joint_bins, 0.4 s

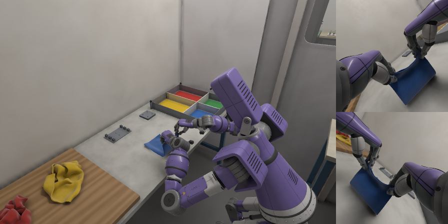R joints 70 35 -42 129 15 -69 41, 556 -49 921, 49 19 -85, 80 31 52, 0, tips 15 35 126, 20 50 126, 4 49 126, -13 47 122. L joints 76 42 -48 128 17 -64 47, 560 63 923, 49 -19 -85, -79 32 -52, 0, tips 16 -36 125, 23 -49 125, 4 -52 126, -12 -47 122. Torso joints 329. Base. Camera -76 853 1760, 52 -67 -52, -80 -60 -2

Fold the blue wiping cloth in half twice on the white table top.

176 113 122 68 191 108 96 0 128 128 128 128 128 128 128 128 128 128 128 128 174 106 120 66 200 111 83 0 128 128 128 128 128 128 128 128 128 128 128 128 128 128 128 128
